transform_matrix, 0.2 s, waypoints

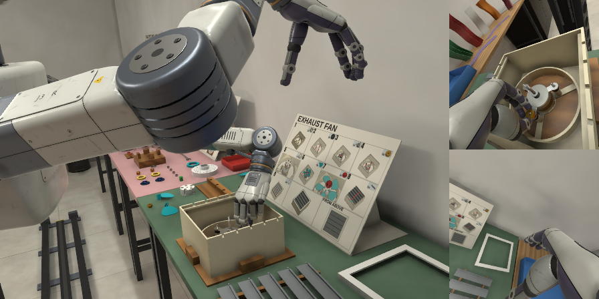R 624 -125 1259, 0 0 -100, 100 0 0, 96, tips 15 -12 123, 21 106 124, 4 106 125, -13 107 122, -28 104 102. L 530 128 862, -5 -2 -100, 63 78 -4, 6, tips 12 -36 123, 23 -60 126, 6 -53 123, -10 -42 57, -22 -41 52. Base. Camera 353 -762 1346, 14 95 -29, 98 -17 -8
right matrix: 0.000 1.000 -0.001 0.624 1.000 0.000 0.002 -0.125 0.002 -0.001 -1.000 1.259; gripper: 0.096; thumb: 0.015 -0.012 0.123; index: 0.021 0.106 0.124; middle: 0.004 0.106 0.125; ring: -0.013 0.107 0.122; little: -0.028 0.104 0.102
left matrix: -0.776 0.629 -0.050 0.530 0.630 0.776 -0.017 0.128 0.028 -0.045 -0.999 0.862; gripper: 0.006; thumb: 0.012 -0.036 0.123; index: 0.023 -0.060 0.126; middle: 0.006 -0.053 0.123; ring: -0.010 -0.042 0.057; little: -0.022 -0.041 0.052
base: 0.000 0.000 0.000

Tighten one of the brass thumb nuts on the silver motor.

right matrix: 0.000 1.000 0.000 0.622 1.000 0.000 0.001 -0.123 0.001 0.000 -1.000 1.260
left matrix: -0.997 -0.059 0.047 0.527 -0.061 0.998 -0.034 0.132 -0.045 -0.037 -0.998 0.862; gripper: 0.023; thumb: 0.015 -0.028 0.124; index: 0.024 -0.067 0.126; middle: 0.006 -0.065 0.125; ring: -0.010 -0.040 0.063; little: -0.021 -0.039 0.058
